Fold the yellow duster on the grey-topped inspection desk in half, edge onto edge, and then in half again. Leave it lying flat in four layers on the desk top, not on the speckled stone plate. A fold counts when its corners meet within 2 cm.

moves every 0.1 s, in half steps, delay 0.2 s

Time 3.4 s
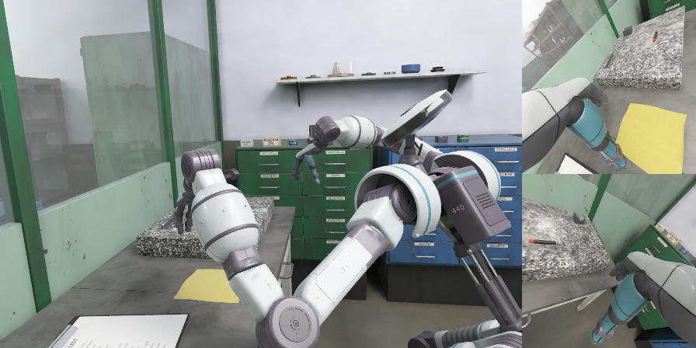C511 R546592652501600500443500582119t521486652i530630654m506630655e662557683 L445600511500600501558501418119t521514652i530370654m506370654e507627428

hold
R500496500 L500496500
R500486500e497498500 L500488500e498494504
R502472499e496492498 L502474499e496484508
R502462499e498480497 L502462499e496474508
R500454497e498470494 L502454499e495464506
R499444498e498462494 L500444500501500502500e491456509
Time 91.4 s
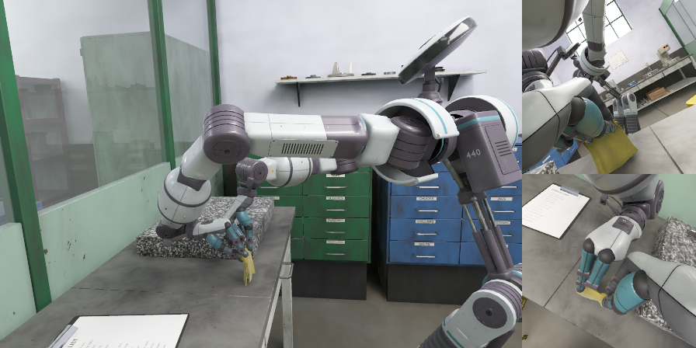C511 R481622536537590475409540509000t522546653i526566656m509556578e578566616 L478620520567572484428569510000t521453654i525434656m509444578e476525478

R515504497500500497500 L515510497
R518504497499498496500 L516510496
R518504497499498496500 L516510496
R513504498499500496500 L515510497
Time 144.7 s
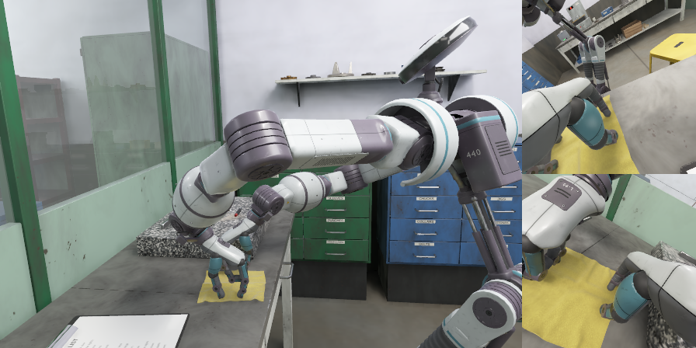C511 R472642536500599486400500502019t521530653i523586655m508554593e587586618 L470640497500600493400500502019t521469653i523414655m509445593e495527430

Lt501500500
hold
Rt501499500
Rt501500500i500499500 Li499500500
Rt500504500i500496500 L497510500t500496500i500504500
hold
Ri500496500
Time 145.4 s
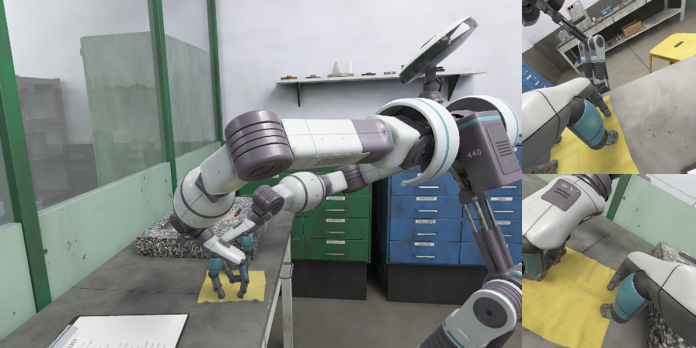C511 R472642536500599486400500502018t521531653i523586655m508554593e587586618 L471640497500600493400500502019t521469653i523415654m509445593e495528430

Rt500504500i500496500 Lt500497500i501504500
Ri500496500 Lt500497500
Rt500504500i500496500 Li501504500
Rt500504500i501495500 Lt500497500i500503500
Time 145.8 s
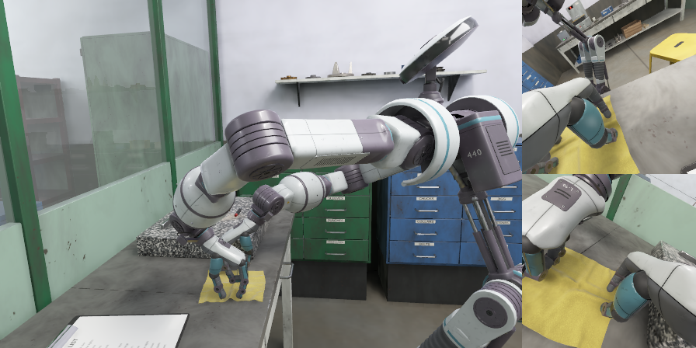C511 R472642536500599486400500502013t521534653i523581655m508554593e587586618 L471640497500600493400500502013t522466653i523420655m509445593e495528430

Rt500504500 Lt500497500i500503500
Rt500504500i501495500 Lt500497500i500503500
Rt499504500i500496500 Lt499497500i500503500
Rt499504500i500496500 Lt499497500i500503500
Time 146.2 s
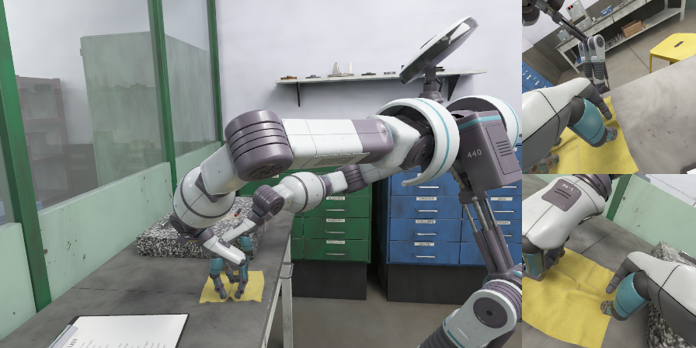C511 R472642536500599486400500502007t522537653i524576655m508554593e587586618 L471640497500600493400500502008t522463653i524423654m509445593e495528430

Rt499504500i500496500 Lt499497501i500503501
Rt500504500i501496500 L498510501t500497501i500503501
Rt500504500i501495500 Lt500496500i501504500
Rt499504500i500495500 Lt500494500i501506500
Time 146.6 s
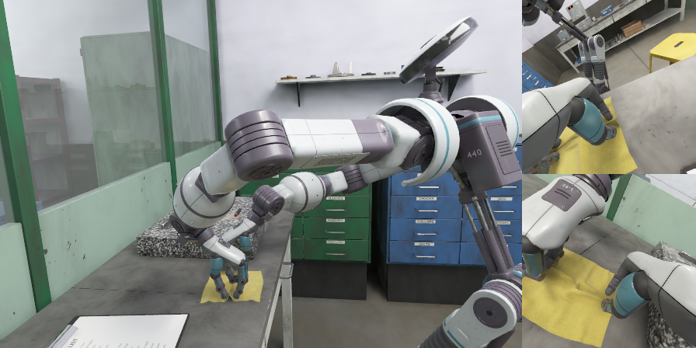C511 R472642536500599486400500502000t522542653i524571655m508554593e587586618 L471640497500600493400500502003t521459653i524427655m509445593e495527430

Rt499504500i500495500 Lt500494500i501506500
Rt499504500i500495499 Li500505500
Rt499504500i501495499 Lt500495500i501506499
Rt499499500i500499500 Li501506498
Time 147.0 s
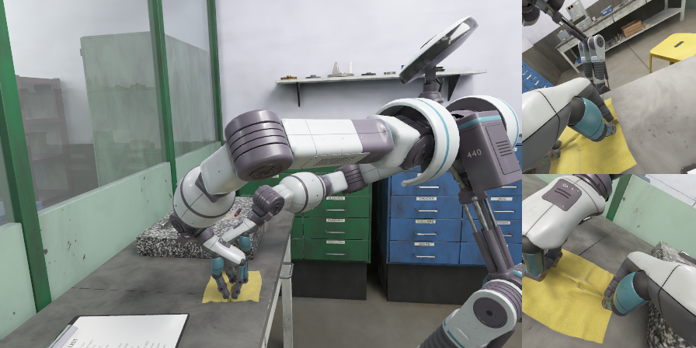C511 R472642536499599486400500502000t522547653i525566655m508554593e587586618 L471640497500600493400500502000t522454654i525433656m509445593e495527430

Rt500504498i501494498m500500499 Lt500494498i501507498m500500499
Rt500509497i502489496m501500496 Lt500489496i502513496m500500496
Rt500513496i502487495 Lt501485495i503516495
Rm500500496 Lm500500496
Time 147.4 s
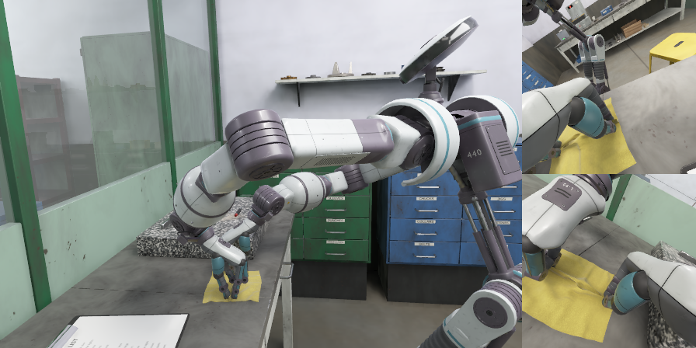C511 R472642536500599486400500502000t522547653i525563655m508554592e587586618 L471640497499600493400500502000t522453654i525432656m509445593e495527430

Rm500500496 Li502515495m500500496
Rm500500496 Lm500500496
Rm500500496 Lm500500496
Rm500500496 Lm500500496
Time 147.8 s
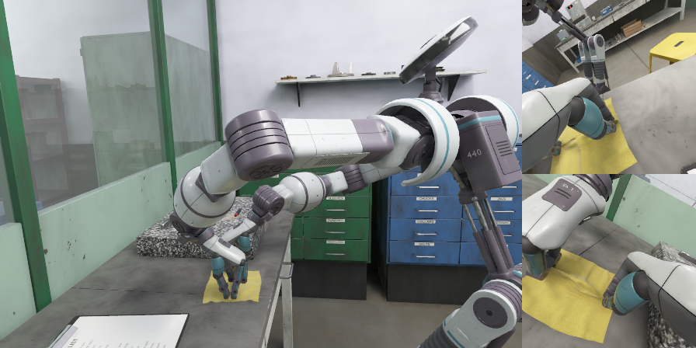C511 R472642536500599486400500502000t522547653i526560654m509554587e587586618 L471640497499600493400500502000t522453654i526434656m509445587e495527430

Rm500500496 Lm500500496
Rm500500496 Lm500500496
Rm500501497
Lm500499498
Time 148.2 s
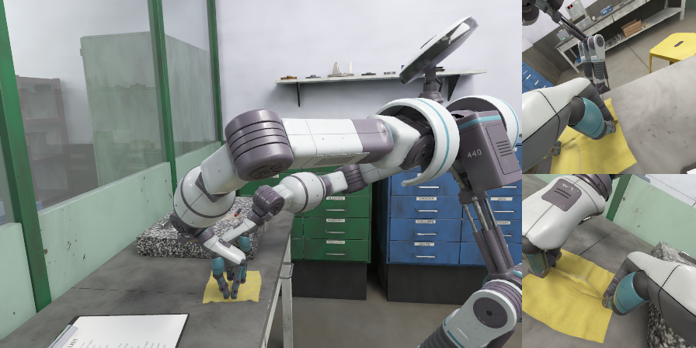C511 R472642536500599486400500502000t521547653i526560654m509554582e587586618 L471640497499600493400500502000t522453654i525434655m509445582e495527430

Rm500501499
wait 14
R498506501 L498504501
R498498501 L498498501
R498490501 L498496501
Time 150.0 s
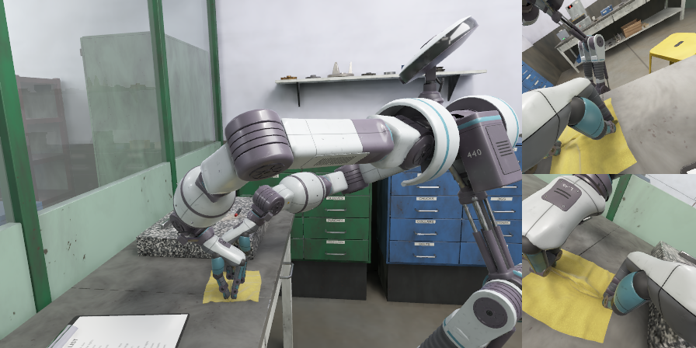C511 R472642536500599486400500502000t521546653i526560654m509556579e587586618 L471640497499600493400500502000t522453654i525434655m509444579e495527430

R500482500 L500494500
R503482500 L502494499
R503486500 L502494499
R500494500
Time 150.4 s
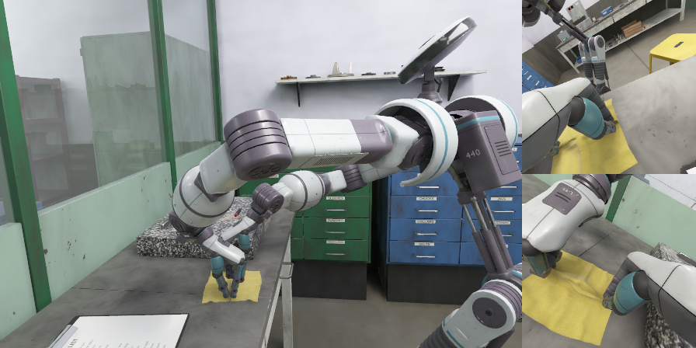C511 R472639536500599486400500502000t521546653i526560653m509556579e587585618 L470639497500600493400500502000t522453654i525434655m509444579e495527429

hold
hold
Rt502513497i501495498
Rm500500501 L500500500
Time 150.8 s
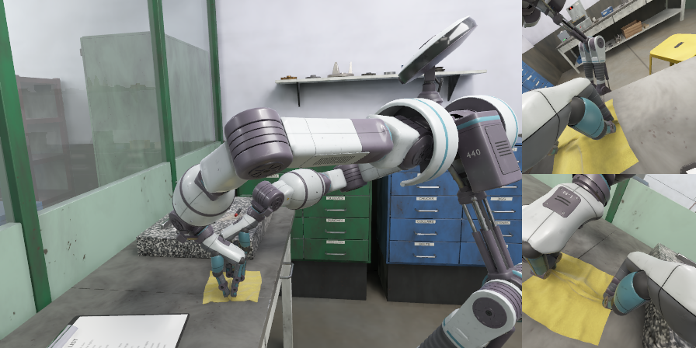C511 R472638536500599486400500502000t521546653i526560653m509556579e587584619 L470639497500600493400500502000t522453654i525434655m509444579e496526429

R500500500t501508498i500499500m500501499
Rt501503499i500504501m500500503
Rt500503499m500499506
Rm500498508
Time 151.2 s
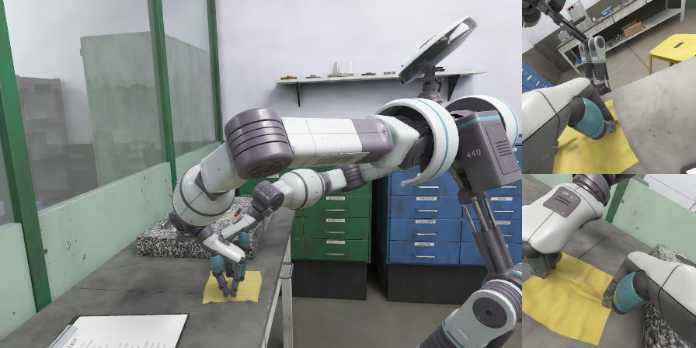C511 R472638536499599486400500502000t521547653i525563655m509556579e587584619 L470639497500600493400500502000t522453654i525434655m509444579e496526429

Rm500499507
hold
Rm500500503
hold
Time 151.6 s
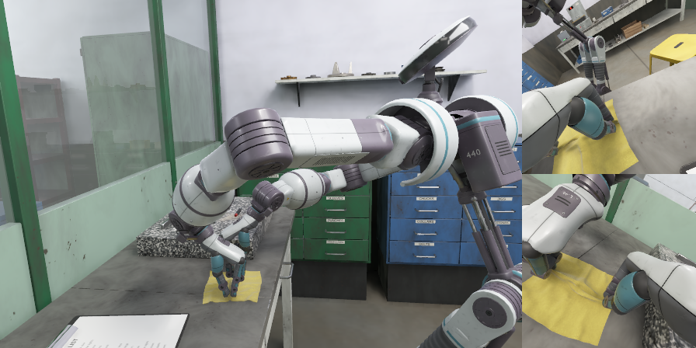C511 R472638536499599486400500502000t521546653i526562654m509554588e587584619 L470639497500600493400500502000t522453654i525434655m509444579e496526429

hold
Rt500502499
Ri500502500
Rt500503499
Rm500500499
Rt500504499i500502500
Rm500500498
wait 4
Ri500503500
hold
Rt500503498
hold
Rm500500499
R500498500t500503499
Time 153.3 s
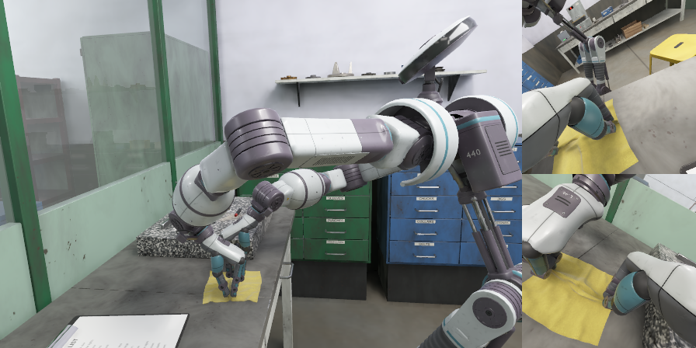C511 R472638536499599486400500502000t521546653i527562654m509554588e587584619 L470639497500600493400500502000t522453654i525434655m509444579e496526429

R503496500501500504500t500499500i499511502m500500502
R504494499499502506500t500493500i500510500m500500505
R504496499t500491500i499517501m500500506
R501498502501500502500i497516501
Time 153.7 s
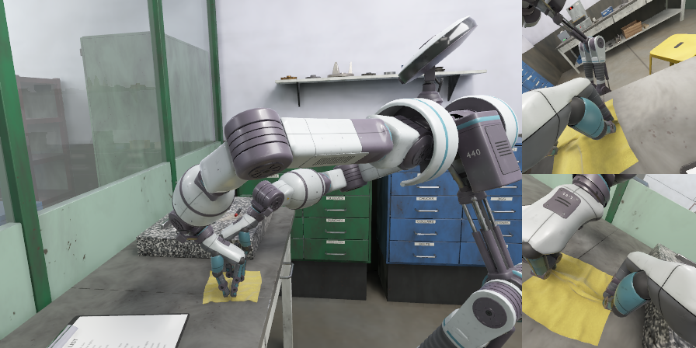C511 R472638536498599487400498503000t521545652i526564655m509554588e587584619 L470639497500600493400500502000t522453654i525434655m509444579e496526429

R501504502t500497500i498508500 L500502500
R500510500500500500500 L500504500
R500516500t501501501i500497499 L500504500
R500518500 L500504500
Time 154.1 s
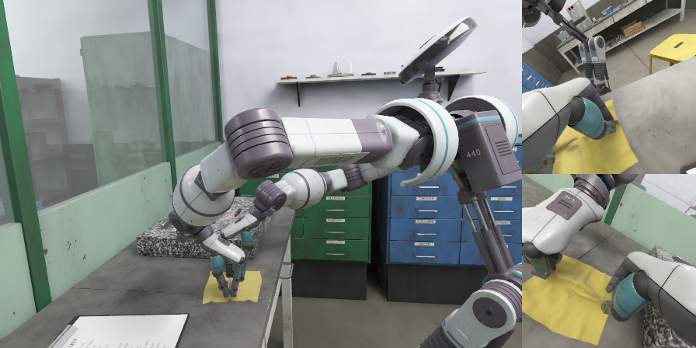C511 R473637536496599487400497503010t521537652i524581656m509554593e588584620 L470639497500600493400500502000t522453654i525434655m509444579e496526429

R500520500t500502501 L500506500
R500518500 L500508500
R500514500t500501500i500499500 L500508500
R500510500t500501500
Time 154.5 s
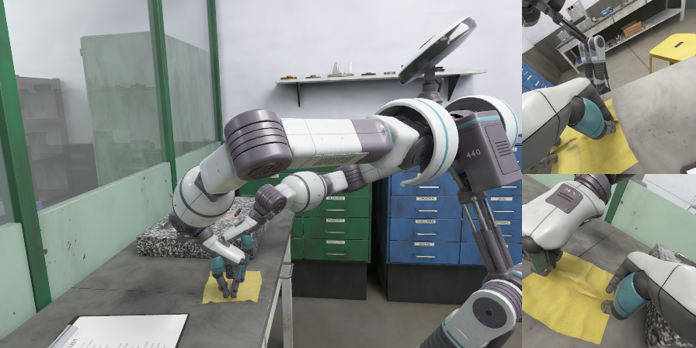C511 R473641536497599486400497503007t521538653i524578655m509554593e588586619 L470640497500600493400500502000t522453654i525434655m509444579e495527430

Ri499499500
hold
Rt501500500
hold
hold
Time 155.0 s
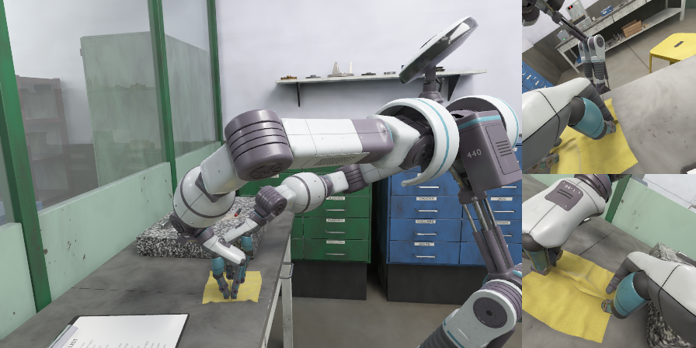C511 R473642536497599486400497503004t521540653i523577655m509554593e588586619 L471640497500600493400500502000t522453654i525434655m509444579e495527430

R498508501t501497500i500502499 L498506501t501486495i502513495
Rt500492500i499505499 Lt500496498i500502499m500501504
R500508503t500487501i499509500 L500506503t500511500i498485501m500502509
R501508504t500482500i499511500 L499506506t500517500i498481501m500501509
R501506509t500481500i499509500 L501506509t500519500i498479499m500500508
R503508510t499483500 L503506510t500515499i498482498m500500503
